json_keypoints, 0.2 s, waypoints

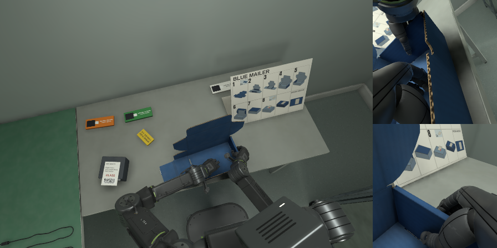R 436 -140 836, 52 17 -84, 34 -94 2, 10, tips 15 26 103, 17 48 104, 4 49 107, -10 45 101, -24 48 92. L 371 11 814, 6 2 -100, -37 93 -1, 70, tips 13 2 105, 18 -80 105, 4 -80 105, -11 -81 103, -23 -82 89. Base. Camera 165 154 1947, 40 -7 -92, -25 -97 -3
{"right": {"points": [373.8, -160.1, 936.5, 431.1, -126.1, 835.7, 441.2, -153.8, 836.4], "thumb": [15.3, 26.2, 103.3], "index": [17.2, 47.9, 103.5], "middle": [3.7, 48.9, 107.3], "ring": [-10.3, 44.7, 101.4], "little": [-23.6, 47.8, 92.1]}, "left": {"points": [363.1, 9.3, 933.9, 354.1, 53.1, 813.8, 387.5, -30.3, 814.5], "thumb": [13.1, 2.4, 104.8], "index": [17.9, -80.1, 105.3], "middle": [3.6, -80.0, 105.0], "ring": [-10.6, -80.6, 102.5], "little": [-23.3, -81.8, 88.9]}, "base": [0.0, 0.0, 0.000]}

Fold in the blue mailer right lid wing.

{"right": {"points": [368.5, -168.8, 960.4, 428.3, -111.3, 868.8, 453.4, -164.4, 870.7], "thumb": [12.3, 12.2, 104.3], "index": [17.2, 68.9, 104.5], "middle": [3.7, 70.9, 106.3], "ring": [-10.3, 63.7, 102.4], "little": [-23.6, 65.8, 92.1]}, "left": {"points": [363.6, 11.3, 927.6, 354.6, 55.3, 807.5, 388.1, -28.5, 808.3], "thumb": [12.5, 1.9, 104.2], "index": [17.0, -81.1, 105.3], "middle": [2.7, -82.3, 105.9], "ring": [-10.5, -80.7, 102.5], "little": [-23.2, -82.0, 89.5]}, "base": [0.0, 0.1, 0.000]}
